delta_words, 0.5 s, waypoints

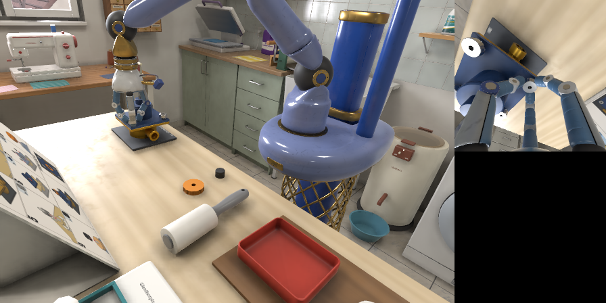R -261 323 760, 0 100 0, -66 0 -75, 20, tips 0 -19 146, 15 8 147, -16 9 147. Base. Camera 410, 3 48 88, 100 -6 0

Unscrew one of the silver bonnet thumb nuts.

R up 1 open 12t500494500i506503500m495503500 B500500500
